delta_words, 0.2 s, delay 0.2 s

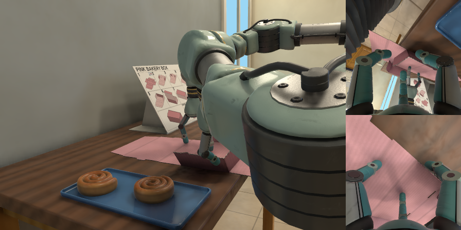R 91 244 856, 13 98 14, 95 -8 -31, 106, tips 0 -60 147, 50 30 146, -58 31 146. L 115 185 567, 26 83 49, -78 48 -39, 61, tips 0 39 147, 33 -19 147, -33 -19 146. Base. Camera 1067, -1 18 98, 100 4 0

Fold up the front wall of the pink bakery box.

R down 7 near 1 tipaway 1 close 16t500500500i485493501m514499502 L right 80 down 58 near 39 tipaway 21 cw 1 tipright 12 open 1t500500500i499500500m501500500 B500500500
